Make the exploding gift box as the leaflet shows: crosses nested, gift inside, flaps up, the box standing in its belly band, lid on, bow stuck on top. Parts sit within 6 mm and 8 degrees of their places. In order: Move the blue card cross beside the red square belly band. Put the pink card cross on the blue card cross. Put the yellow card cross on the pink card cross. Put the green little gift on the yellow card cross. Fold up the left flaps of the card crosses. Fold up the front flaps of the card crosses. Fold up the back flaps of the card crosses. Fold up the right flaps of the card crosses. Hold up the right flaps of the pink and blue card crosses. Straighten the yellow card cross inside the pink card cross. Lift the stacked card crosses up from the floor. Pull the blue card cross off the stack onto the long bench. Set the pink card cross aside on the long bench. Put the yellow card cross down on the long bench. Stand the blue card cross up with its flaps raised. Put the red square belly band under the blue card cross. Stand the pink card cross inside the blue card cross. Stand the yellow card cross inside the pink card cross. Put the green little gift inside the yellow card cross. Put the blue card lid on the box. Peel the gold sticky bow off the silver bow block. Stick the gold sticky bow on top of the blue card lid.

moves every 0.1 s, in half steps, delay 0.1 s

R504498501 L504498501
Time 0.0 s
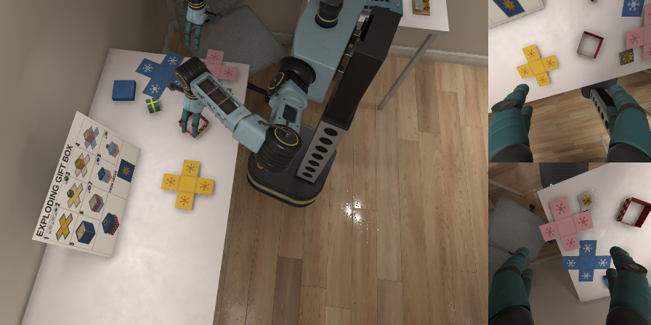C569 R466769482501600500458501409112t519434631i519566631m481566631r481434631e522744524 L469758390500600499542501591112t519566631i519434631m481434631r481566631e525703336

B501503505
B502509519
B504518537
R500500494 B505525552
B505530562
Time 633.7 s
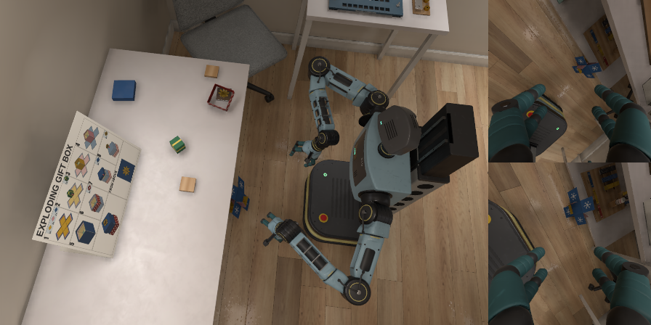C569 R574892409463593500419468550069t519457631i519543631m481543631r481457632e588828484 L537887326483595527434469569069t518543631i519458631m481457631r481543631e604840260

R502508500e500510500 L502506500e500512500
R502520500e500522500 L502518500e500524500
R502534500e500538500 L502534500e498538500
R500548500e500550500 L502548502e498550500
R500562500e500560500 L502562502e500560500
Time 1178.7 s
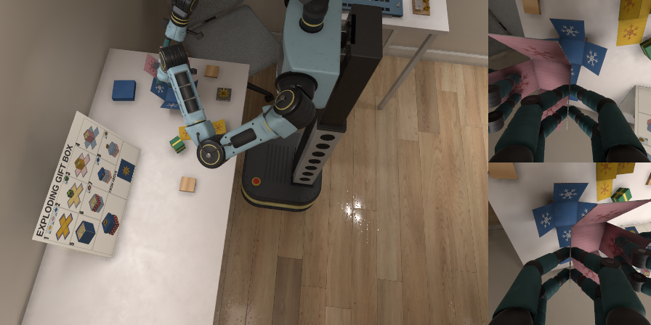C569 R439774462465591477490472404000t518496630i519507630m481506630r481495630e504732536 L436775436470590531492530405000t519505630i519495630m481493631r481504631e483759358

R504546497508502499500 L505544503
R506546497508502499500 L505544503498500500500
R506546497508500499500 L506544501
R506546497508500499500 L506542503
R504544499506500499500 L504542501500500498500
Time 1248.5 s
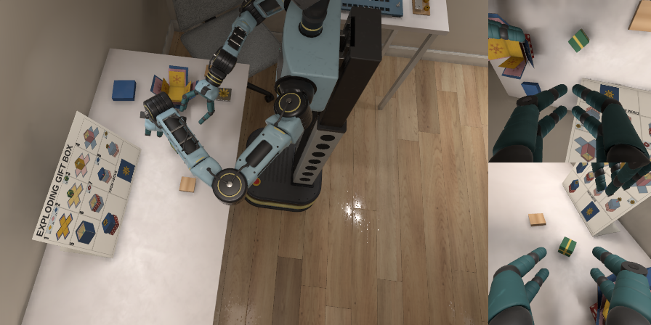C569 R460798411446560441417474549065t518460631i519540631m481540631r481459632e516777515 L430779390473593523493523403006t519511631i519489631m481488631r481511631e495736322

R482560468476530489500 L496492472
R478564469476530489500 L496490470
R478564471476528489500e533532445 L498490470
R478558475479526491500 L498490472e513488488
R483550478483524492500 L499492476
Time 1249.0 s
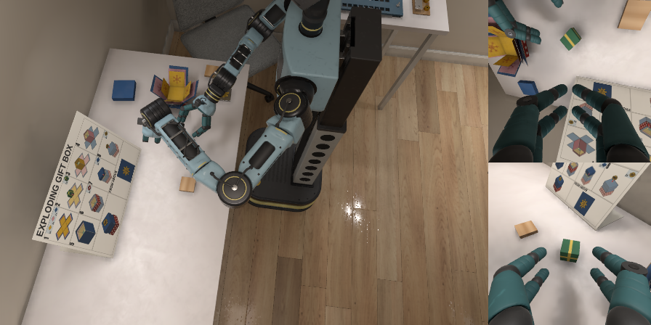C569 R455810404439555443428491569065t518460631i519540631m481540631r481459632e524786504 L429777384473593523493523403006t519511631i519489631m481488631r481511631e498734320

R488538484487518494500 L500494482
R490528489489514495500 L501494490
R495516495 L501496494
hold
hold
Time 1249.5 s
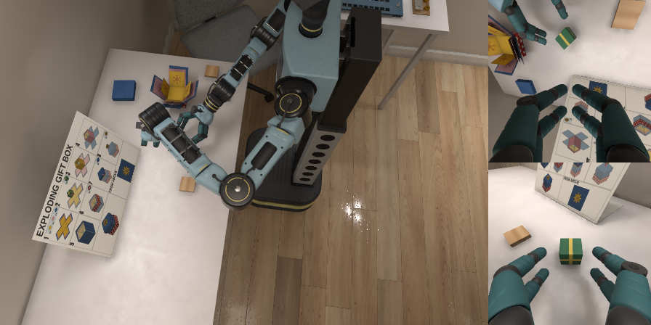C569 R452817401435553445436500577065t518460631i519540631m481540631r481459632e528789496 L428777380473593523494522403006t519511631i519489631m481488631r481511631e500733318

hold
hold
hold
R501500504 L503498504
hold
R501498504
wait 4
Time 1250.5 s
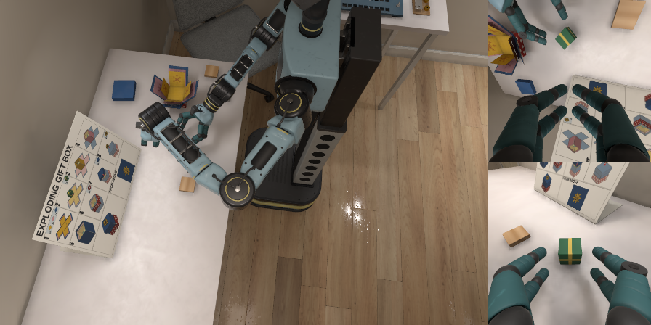C569 R452817401435553446436500577065t518460631i519540631m481540631r481459632e529789496 L428777381473593523494522403006t519511631i519489631m481488631r481511631e500733318

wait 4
R498502500t500504500i500496500m500496500r500504500
R494506497
R489512493t500501500i500499500m500499500r500500499
R485514490t500505500i500492500m500493499r500507499
R482516486t500501500i500499500m500499500r500501500
R482518484t500506499i500492499m500492499r500509499
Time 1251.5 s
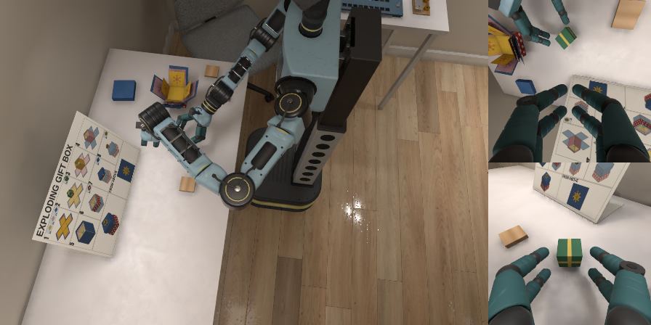C569 R450820400435553446436500577055t518464631i519535631m481535631r481464631e528789494 L428777381473593523494522403006t519511631i519489631m481488631r481511631e500733318

R482518484t500499500i500502500m500501500r500499500
R484518484i500502500
R484516486
R486514488
R491510491
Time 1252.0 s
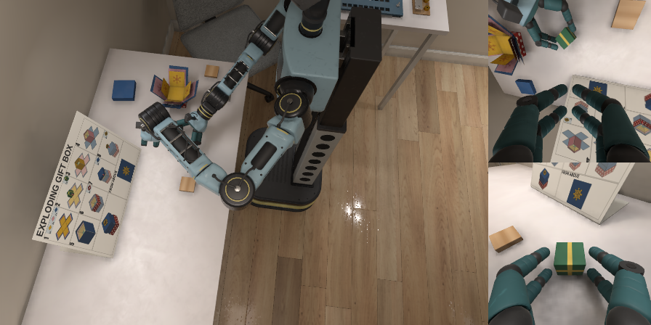C569 R445824396435553446436500577055t518464631i519535631m481535631r481464631e526788489 L428777381473593523494522403006t519511631i519489631m481488631r481511631e500733318

R493506495
hold
hold
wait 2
Rt500505500i500495500m500495500r500505500
hold
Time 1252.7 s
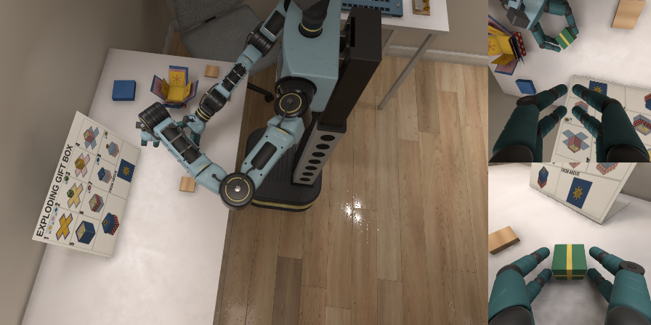C569 R444825395435553446436500577055t518464631i519536631m481535631r481464631e524787487 L428777381473593523494522403006t519511631i519489631m481488631r481511631e500733318

Rt500505500i500495500m500495500r500505500
Rt500505500i500495500m500495500r500505500
Rt500505500i500495500m500495500r500505500
Rt500505500i500495500m500495500r500505500
Rt501500500i500500501m500499500r500501500
Rt500503499i500495499m500495499r500505499
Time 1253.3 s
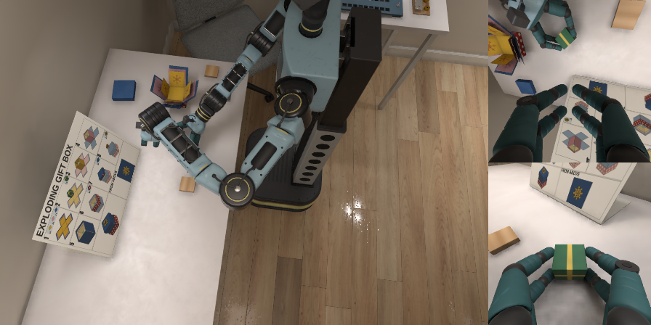C569 R444825395435553446436500577042t518472631i519529631m481529631r481471631e524787487 L428777381473593523494522403006t519511631i519489631m481488631r481511631e500733318

Rt500507498i500489497m500489497r500510498
Rt500509498i500486497m500486497r500513497
Ri500487497m500487497
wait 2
R502488502502500502500
R502474502504498501500e485492508
R504454499506494503500
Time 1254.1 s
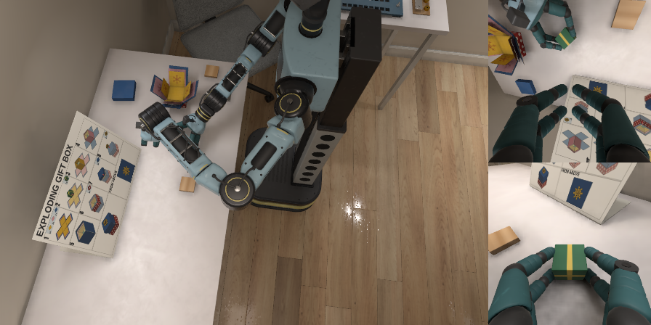C569 R444825395435553446436500577039t519473631i519528631m481528631r481472631e524787487 L428777381473593523494522403006t519511631i519489631m481488631r481511631e500733318

R504442499508492503500
R506434501510490503500
R508432503512488502500
R509436505515486504500
R507444509519482505500e459472522
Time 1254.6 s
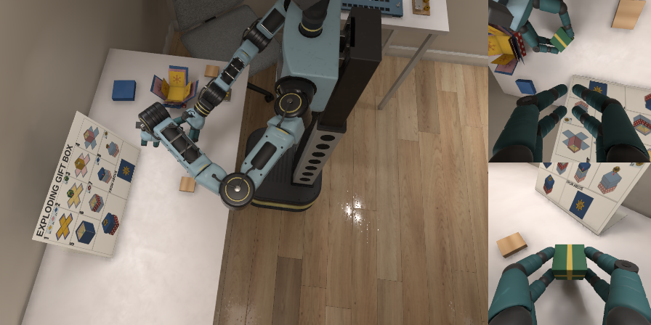C569 R445814395437555446432494573039t519473631i519528631m481528631r481472631e520785490 L428777381473593523494522403006t519511631i519489631m481488631r481511631e500733318

R504456514523478507500
R502464518525474509500
R501472522527472508500
R501474522529472508500
R501474524529472508500
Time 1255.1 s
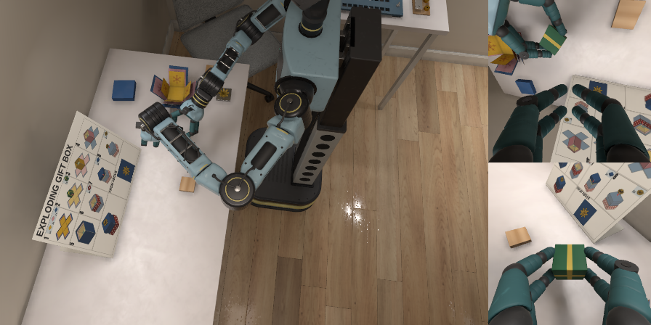C569 R445805398442561446422479560039t519473631i519528631m481528631r481472631e512779495 L428777381473593523494522403006t519511631i519489631m481488631r481511631e500733318

R501474522529472508500
R501476522529472508500
R501476524529472508500
R503476524529472508500
R505476522529470508500e466456517
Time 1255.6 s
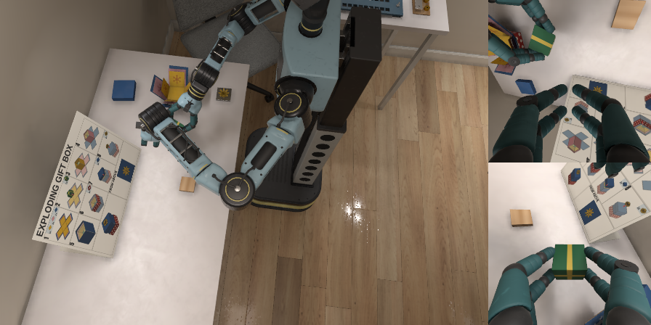C569 R445800402449568448414464537039t519473631i519528631m481528631r481472631e505772500 L428777381473593523494522403006t519511631i519489631m481488631r481511631e500733318

R505478522529470508500
R503478522529472508500
R503476522529472508500
R503476520529472508500
R503476520529472508500
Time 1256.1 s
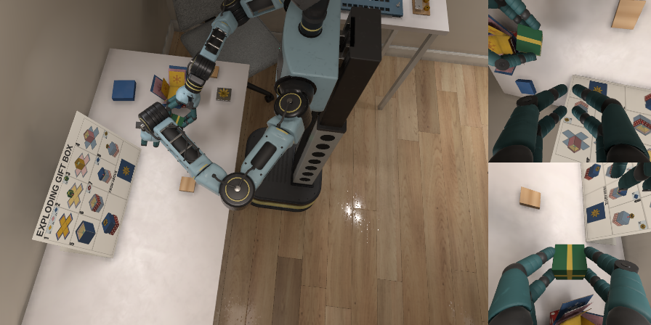C569 R446796407454576454412453511039t519473631i519528631m481528631r481472631e499763503 L428777381473593523494522403006t519511631i519489631m481488631r481511631e500733318

R503478520529472508500
R503478522529472508500
R503478524529472508500
R503480524530472510500
R502480526530472510500
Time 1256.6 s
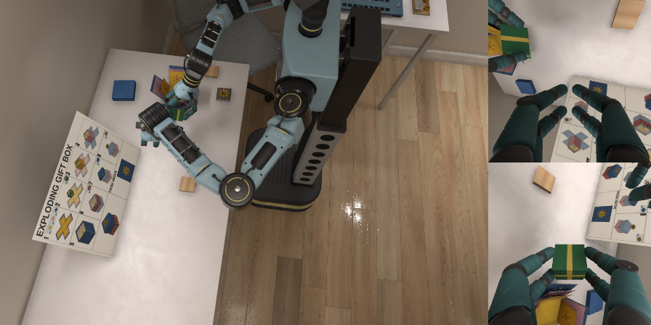C569 R446792411458582461416449483039t519473631i519528631m481527631r481472631e494756504 L428777381473593523494522403006t519511631i519489631m481488631r481511631e500733318

R502486530529472508500
R500488532529472508500
R501494536529472508500
R499498540529472508500
R498500543529472508500e494468515
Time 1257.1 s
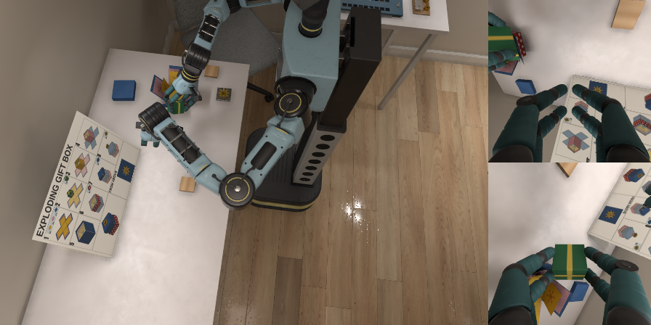C569 R446789417459586471426450456039t519473631i519528631m481527631r481472631e492750505 L428777381473593523494522403006t519511631i519489631m481488631r481511631e500733318

R498500543529472508500
R498502543529472508500
R498502543530472510500 L504498501
R498502545530472510500
R498502545530472510500
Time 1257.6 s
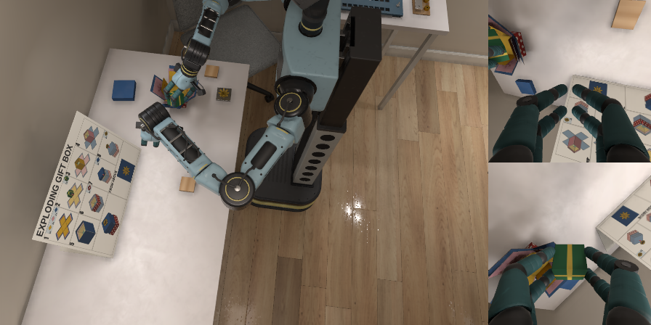C569 R445790426459589481440457432039t519473631i519528631m481527631r481472631e491744509 L428777381473593523494522403006t519511631i519489631m481488631r481511631e500732318

R500504544531472508500
R498504545531472508500
R498504545529472508500
R498502545529472508500
R498502545529472508500
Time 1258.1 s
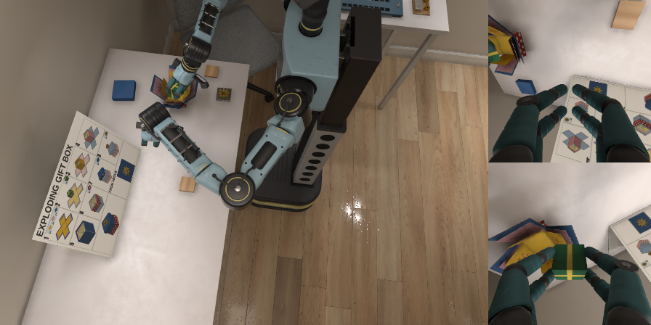C569 R444790435456589491458471414039t519473631i519528631m481527631r481472631e491740513 L428776381473593523494522403006t519511631i519489631m481488631r481511631e500732318

R498502543529474508500
R498502543530474510500
R497502541530472510500
R499508538529472508500
R499514534527474508500
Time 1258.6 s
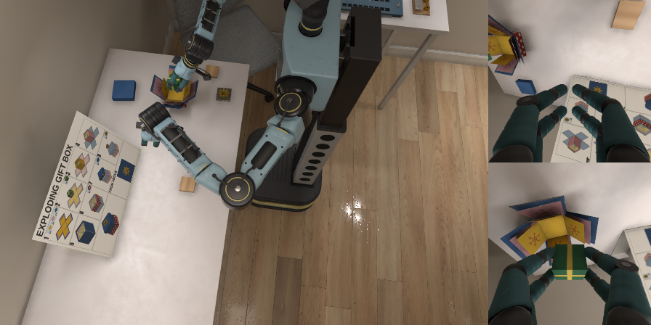C569 R443791444451587500478488403039t519473631i519528631m481527631r481472631e492737516 L428776381473593523494522403006t519511631i519489631m481488631r481511631e500732318

R498528529521482505500
R497540523513490504500
R496554515
R497562508e501522494
R496562503
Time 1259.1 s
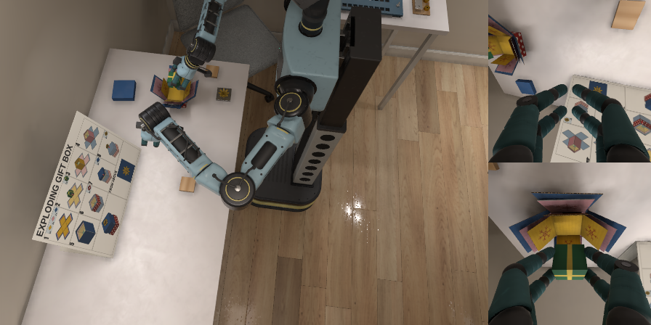C569 R441797449447585506490501400039t519473631i519528631m481527631r481472631e493737518 L428776381473593523494522403006t519511631i519489631m481488631r481511631e500732318

R496556503
R498544502i501488497m501488497r501512497
R499530504i501488497m501488497r501512497
Ri501488497m501488497r501512497
Ri501488497m501488497r501512497
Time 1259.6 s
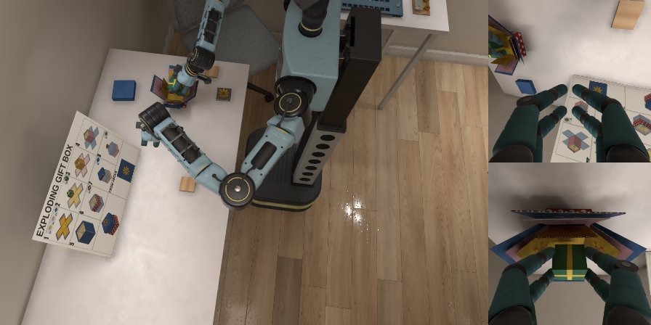C569 R440808450447584506490501400039t519473631i519528631m481528631r481472631e493741516 L428776381473593523494522403006t519511631i519489631m481488631r481511631e500732318

Ri501488497m501488497r501512497
R502500502i501488497m501488497r501512497
Ri501488497m501488497r501512497
Ri501488497m501488497r501512497
Ri501488497m501488497r501512497
Ri501487497m501488497r501512497
Rt499508498i502487497m502488497r502512497
Ri502488497m502488497r502512497
Ri502488497m502488497r502512497
Ri502487497m502488497r502512497
R502502502i502487497m502488497r502512497
R502504502t500507499i502487497m502488497r502512497
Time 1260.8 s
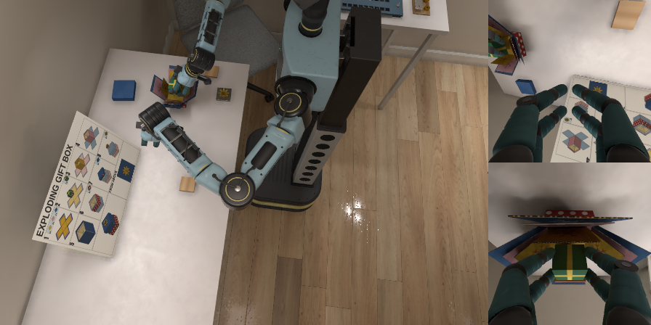C569 R440809450447584506490501400039t518473631i519528631m481528631r481472631e493742516 L428776381473593523494522403006t519511631i519489631m481488631r481511631e500732318

R502506502i502487497m502488497r502512497
R502508502i501487497m501488497r501512497
R502508502i501488497m501488497r501512497
R502508502i501488497m501488497r501512497
R502508502i501488497m501488497r501512497
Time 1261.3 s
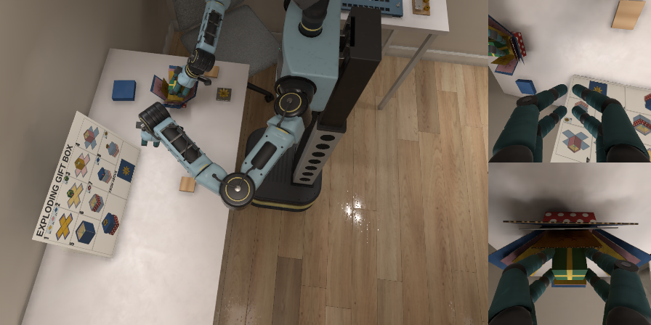C569 R440811450447584506490501400039t518472631i519528631m481528631r481472631e493743516 L428776381473593523494522403006t519511631i519489631m481488631r481511631e500732318

R502510502i501488497m501488497r501512497
R502510502i501488497m501488497r501512497
R502510502i501488497m501488497r501512497
R502508502i501488497m501488497r501512497
R503510504i501488497m501488497r501512497
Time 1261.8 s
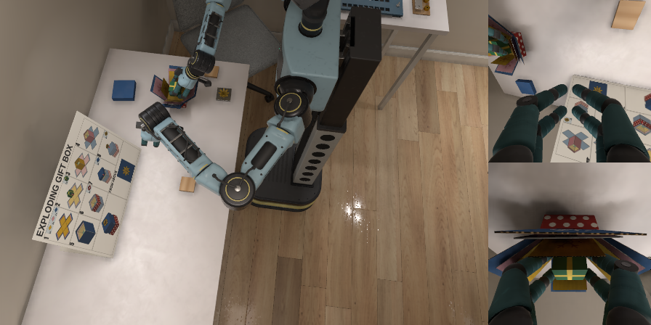C569 R440813450447584506490501400039t518472631i519528631m481528631r481472631e493744516 L428776381473593523494522403006t519511631i519489631m481488631r481511631e500732318

R502510502i501488497m501488497r501512497
R502508502i501488497m501488497r501512497
R502506502i501488497m501488497r501512497
R502506502i501488497m501488497r501512497
Ri501488497m501488497r501512497
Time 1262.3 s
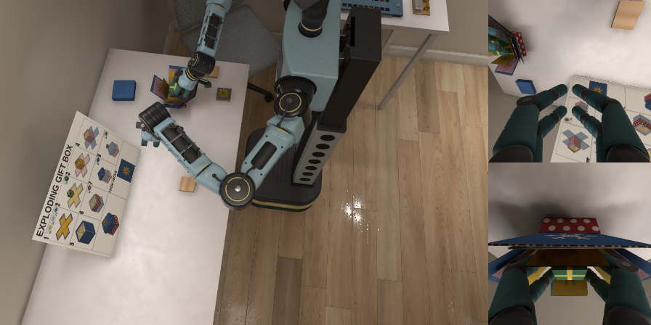C569 R440815450447584506490501400039t518472631i519528631m481528631r481472631e494745515 L428776381473593523494522403006t519511631i519489631m481488631r481511631e500732318

Ri501488497m501488497r501512497
R500500502i501488497m501488497r501512497
hold
R502500502
hold
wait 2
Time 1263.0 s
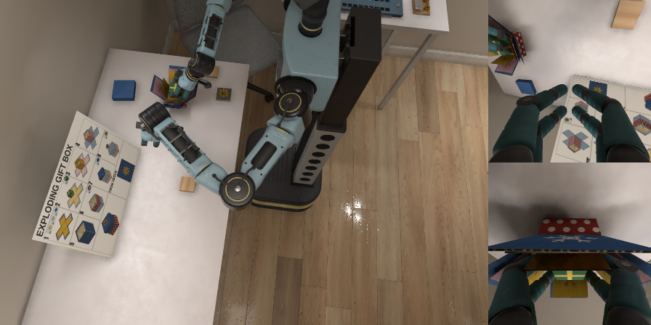C569 R440816450447584506490501400039t518472631i519528631m481528631r481472631e494745515 L428776381473593523494522403006t519511631i519489631m481488631r481511631e500732318

hold
hold
hold
hold
hold
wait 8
